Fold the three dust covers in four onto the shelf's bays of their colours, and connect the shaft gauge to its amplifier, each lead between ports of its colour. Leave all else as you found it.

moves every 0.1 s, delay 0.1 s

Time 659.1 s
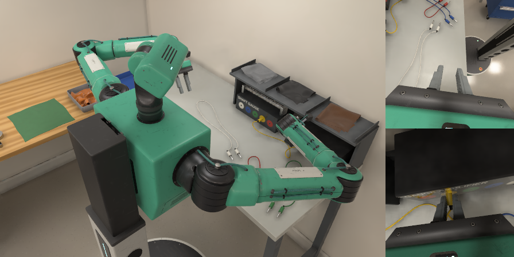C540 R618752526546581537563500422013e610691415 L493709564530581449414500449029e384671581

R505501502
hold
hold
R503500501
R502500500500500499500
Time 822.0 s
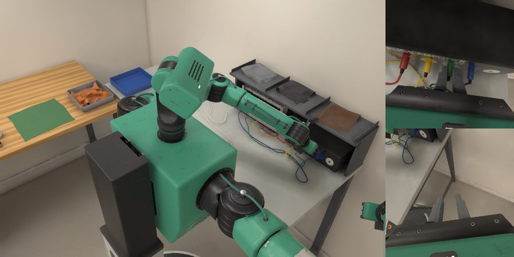C540 R640723411516581557596500473026e589674297 L627754516548579539563500422012e523688540

hold
L504500504501499498500
hold
hold
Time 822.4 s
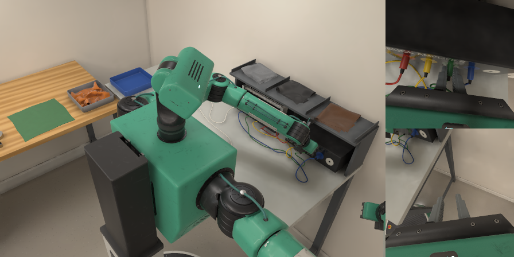C540 R641723411516581557596500473026e589674297 L627754516547579539563500422012e523688540

L502500503500499499500
L501499502
L499499501500500500500
L498498500
hold
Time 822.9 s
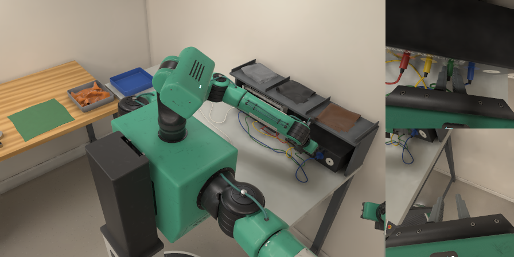C540 R641724412516581557596500473026e589674297 L627754516547579539563500422012e523688540

L497498499
hold
L496498498500499500500
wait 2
L497498499500500500514
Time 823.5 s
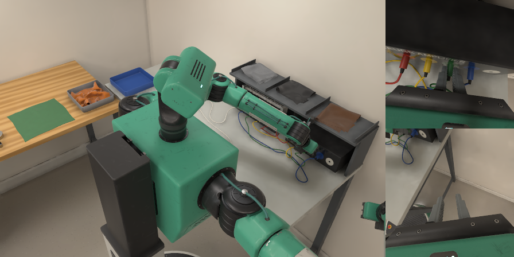C540 R641724412516581557596500473026e588674297 L627754516547579539563500423012e523688541

L498498500
hold
hold
L498497498
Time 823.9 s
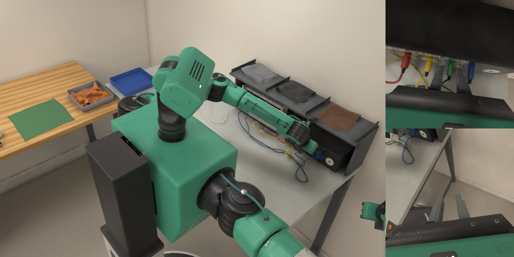C540 R640723411516581557596500473026e588674297 L626754516547579539563500423026e523688541

L494493496
L490487493
L487483491
L485482490e498489504
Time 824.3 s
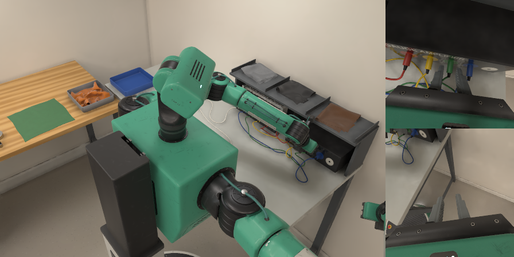C540 R641724411516581557596500473026e588674297 L625751514547579539563500423026e522687542

L486482490e499488503
L489485492
L492490495
hold
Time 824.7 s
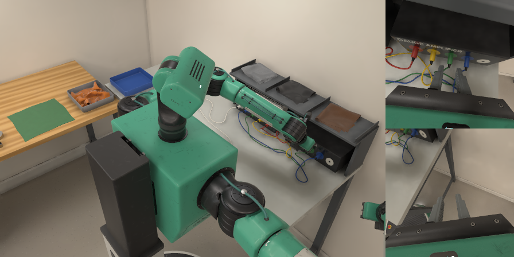C540 R641724411516581557596500473026e588674297 L620744510547579539563500423026e521682544

L498498500
hold
hold
L494498501500503500500
L489497502500506500500
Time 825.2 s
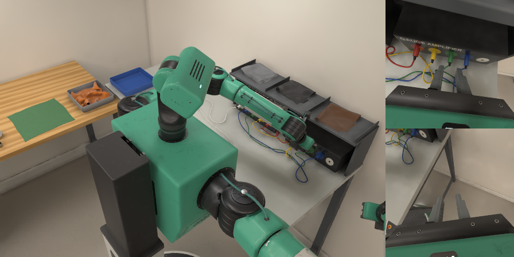C540 R641724411516581557596500473026e588674297 L619743510547579539564500423026e520682544

L482495505499510500500
L476494506499514501500
L470493507500517501500
L469494506500518500500e467491525
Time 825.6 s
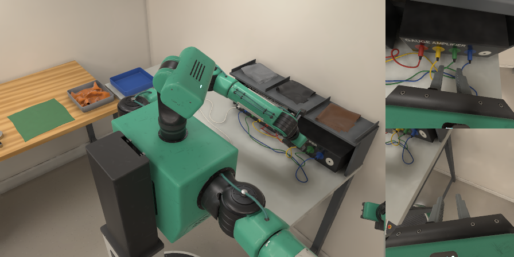C540 R641724412516581557596500473026e588674297 L613742511551580531552500415026e513680551

L469494506499518500500
L469493506499518501500
L468495507500518501500
L470497507500518501500
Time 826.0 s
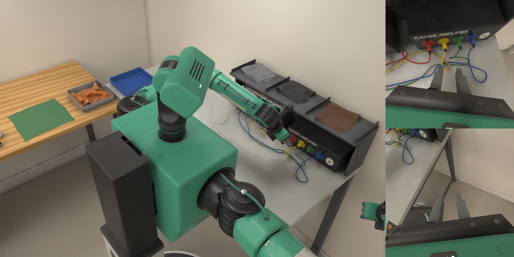C540 R641724411516581557596500473026e588674297 L600739514557581517528500404026e497677562

L471499508499518500500e464493516
L472501509499518500500
L472503510500518500500
L473504509500518500500
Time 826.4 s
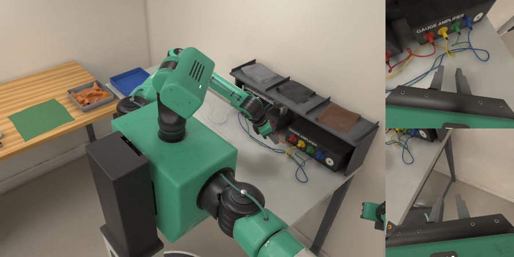C540 R641724411516581557596500473026e588674297 L588739517559581501502500400026e481674569

L472504509500518500500
Re502499501 L472504509500518500500e469492507
L472503509500518500500
L472503509500518500500
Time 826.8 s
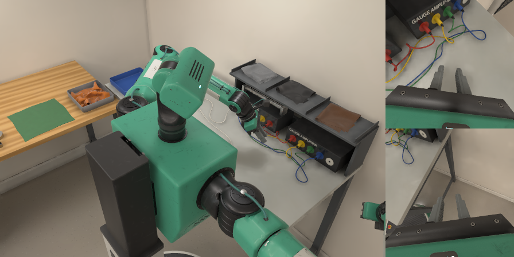C540 R641724411516581557596500473026e588674297 L577741521557581486476500403026e467672572

L471504510500518500500
L471504510500518500500
L472504509499518500500
L472503509499518500500
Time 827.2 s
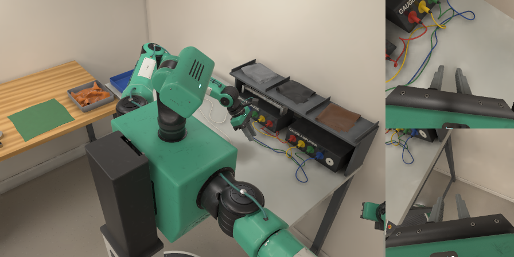C540 R641724411516581557596500473026e588674297 L565743525552581472452501413026e454671574

L471503510500519500500e478506500
L471503509500519500500
L472504507500518500500
L474506505500518500500
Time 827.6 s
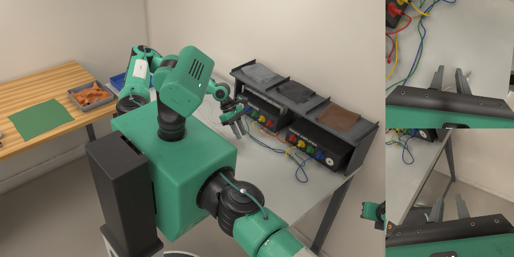C540 R641723412516581557596500473026e588674297 L553745529542581459430500428026e443674574

L477509501500518500500
L480512497500518500500
L482513494500518499500
L484512493500516500500e506506500
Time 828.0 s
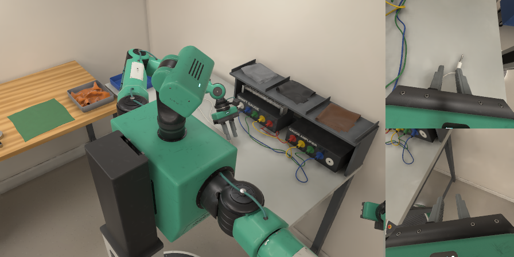C540 R641724412516581557596500473026e588674297 L543749529530581449414500449026e439678573

L488509494500512500500e505501501
Re502501501 L492506496500508500500
L496502498500504500500
hold
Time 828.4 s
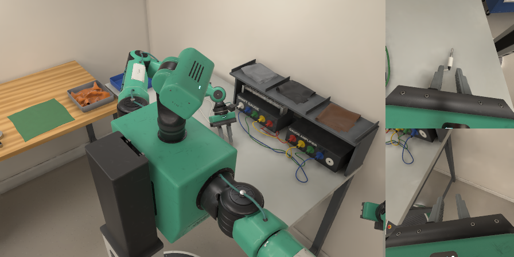C540 R641724412516581557596500473026e588675297 L538753527520581445406500466026e440679574

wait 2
L499499500
hold
L499501499
L500504496
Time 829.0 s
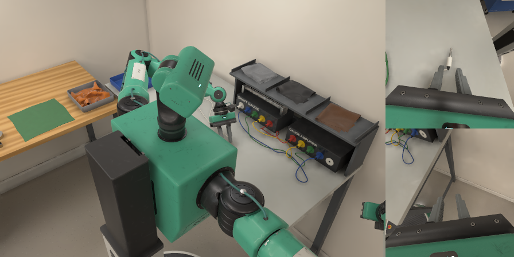C540 R641724412516581557596500473026e588674297 L538753527519581444406500467026e441679574

L501509493
L502513491
L503514490
L502512491
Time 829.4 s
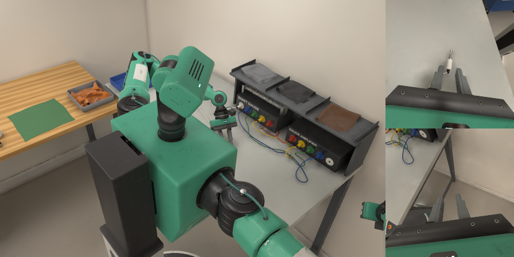C540 R641724412516581557596500473026e588674297 L539758524519581444406500467026e443680574

L501510493
L501508494
L500506496500499500500
L500504498
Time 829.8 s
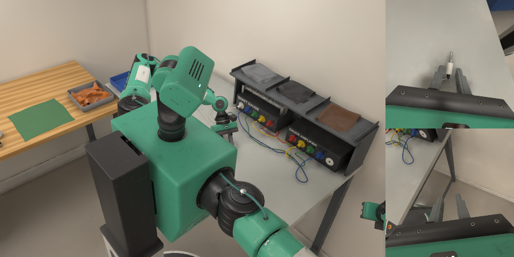C540 R641724412516581557596500473026e588674297 L540762521519581444406500467026e446683574

L499502499
L499501499
hold
hold
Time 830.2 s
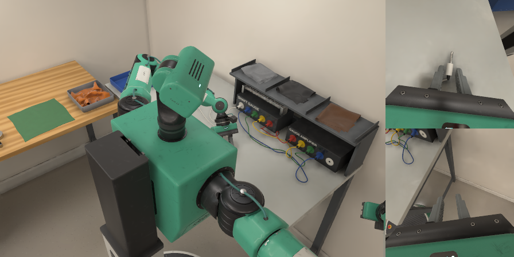C540 R641724412516581557596500473026e588674297 L540763521520581445406500466026e446684573

L499499500500500500489
hold
hold
hold
L499499500500500499485
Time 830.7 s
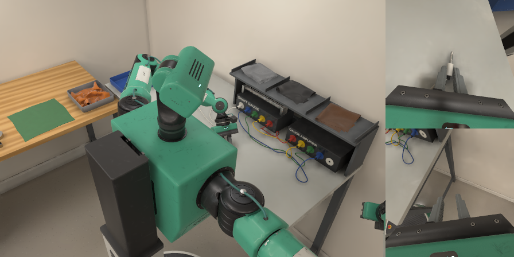C540 R641724412516581557596500473026e588674297 L540763521520581445406499466015e446684574

hold
hold
hold
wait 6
L500496500500499500500
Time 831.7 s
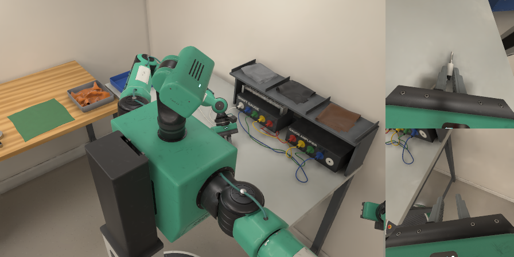C540 R641724412516581557596500473026e588674297 L540763521520581445406500466013e446684573

L501491499500498500500
L503485499501496500500
L506480499500494500500
L511479496500492500500
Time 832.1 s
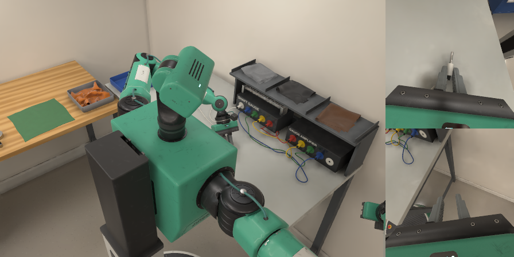C540 R641724412516581557596500473026e588674297 L542759521522581446408500462013e445682574

L516480492500489500500
L522484486500486500500
L528487483500484500500e525490500
L532488480500483500500e530487500
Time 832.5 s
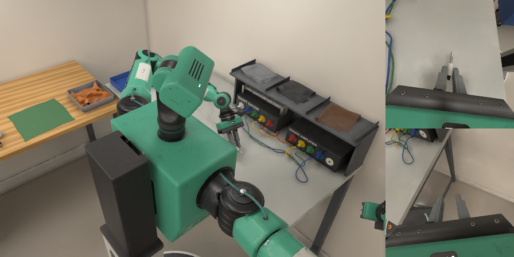C540 R641724412516581557596500473026e588674297 L550751516531581450416500446013e448679574

L533488480500482500500e534486498
L531489480500482500500
L532489480500482500500
L532489480500482499500
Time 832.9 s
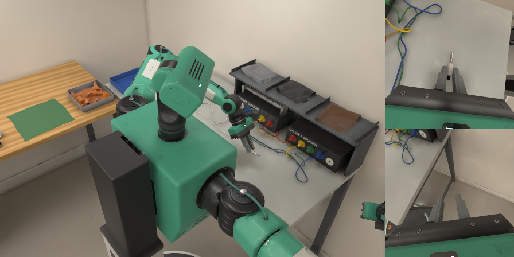C540 R641724412516581557596500473026e588674297 L564747508543581460432500427013e462673573

L531489481500482500500
L531491482500481500500
L530493484500481500500
L529497485500481499500
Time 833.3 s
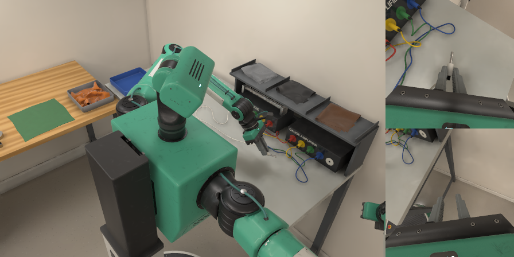C540 R641724411516581557596500473026e588674297 L578743500552581473453500412013e478670570

L529500487500481499500
L528502488500482500500e537511483
L528502488500482500500e536510482
L528502487500482500500e536512480
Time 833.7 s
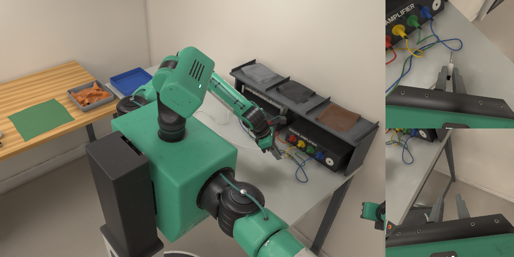C540 R641724412516581557596500473026e588674297 L591743495557581487479500402013e492674564

L527502488500482500500e535512478
L527503488500482500500e535511476
L527502488500482499500e536508473
L527502488501482499500e534510472
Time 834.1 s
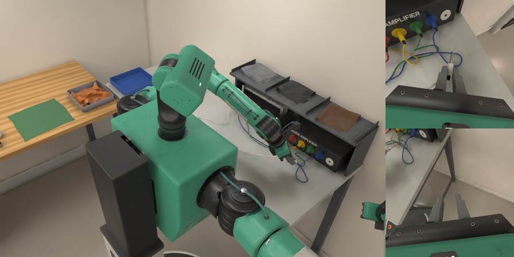C540 R641724411516581557596500473026e588673297 L603745489558581502505500400013e507679555

L527502487501482500500e534510469
L526502488500482500500e533508467
L526502490500482499500
L525505494500483499500
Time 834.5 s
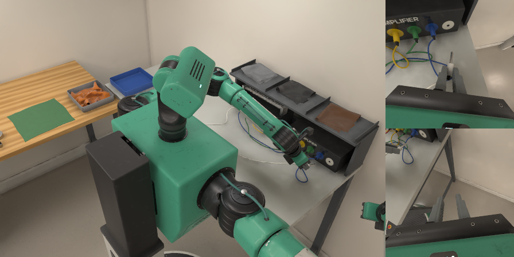C540 R641724411516581557596500473026e588674297 L616746484556581518531500405013e521682543

L523507498500484500500
L521510505501484499500
L520511510501485499500
L518511513501487499500
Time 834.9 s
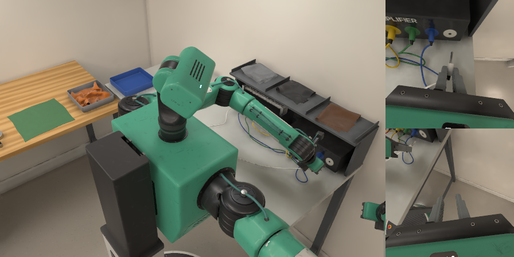C540 R641724411516581557596500473026e588674297 L626750485550581532553500415013e531686531

L516509513500490499500e510505483
L513505510500494499500
L510501509500497499500
L506500506
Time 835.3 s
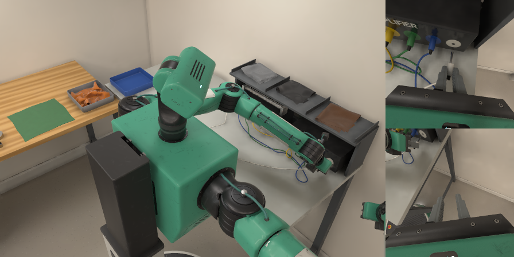C540 R641724411516581557596500473026e588674297 L633754489546580538563500422013e534689524

L503499504
L501499502
hold
hold
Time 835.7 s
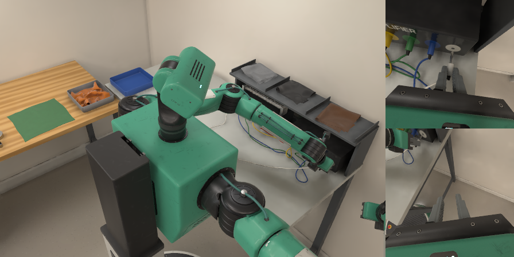C540 R641724411516581557596500473026e588674297 L635754491546580538564500423013e535690523

hold
L499499501
L501499502
L502499503
L502499503
L502499503
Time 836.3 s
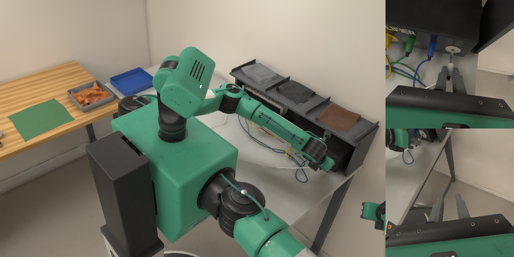C540 R641724411516581557596500473026e588674297 L635754492546580538564500423013e535690523

L502499502
L501498502
L501498502
L502499503
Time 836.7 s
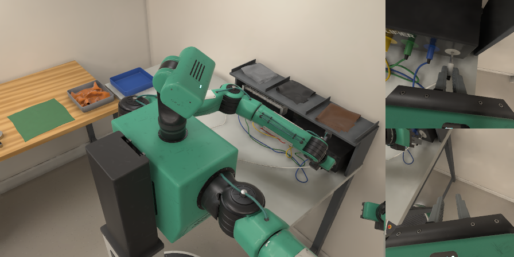C540 R641724411516581557596500473026e588674297 L636754493546580538564500423013e535690523

L502499503
L501499502
L501499502
hold
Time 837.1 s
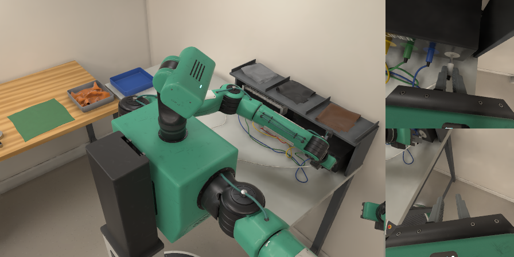C540 R641724411516581557596500473026e588674297 L638754494546580538563500423013e535690522

hold
hold
L501499502
L502499503
L503499504
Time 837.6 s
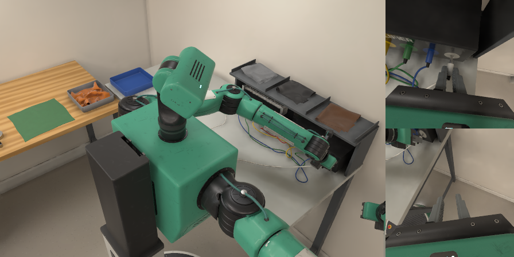C540 R641724411516581557596500473026e588674297 L638754494546580538563500423013e536690522

L503499504
L503500504501500499500
L503500504
L503500504500500500500
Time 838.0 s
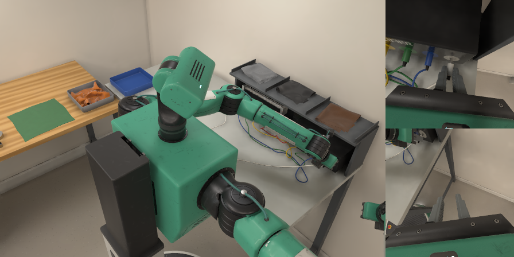C540 R641724411516581557596500473026e588674297 L639754495546580538564500423013e536690522

L504500505499500501500
L505500505500499500500
L505501505501497498500
L504501504503498496500
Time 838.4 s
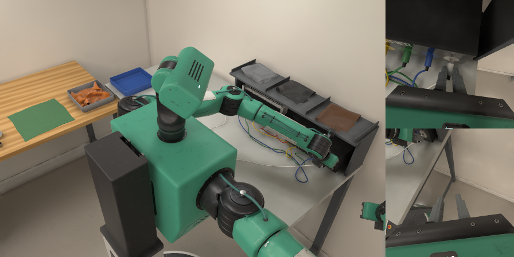C540 R640723411516581557596500473026e589674297 L640754495545581538564500423013e536691521

L504501505503499495500
L504501505503501496500
L504502505502503497500
L504501506501504498500e500497502
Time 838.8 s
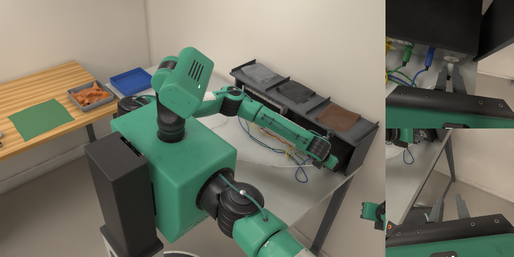C540 R640723411516581557596500473026e589674297 L640754495547578541565501424013e536691520

L504501506500503499500
L504501506499502501500
L504500505498501502500
L505500505499499500500
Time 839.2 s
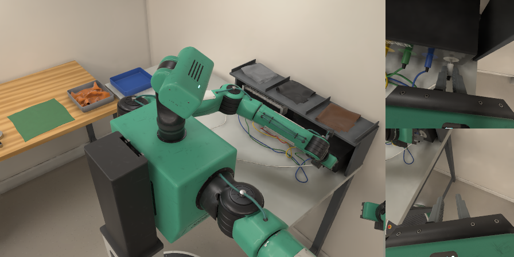C540 R640723411516581557596500473026e589674297 L640754496548579538562500421013e536690522

L504501504501498498500
hold
L503501504501499498500
hold
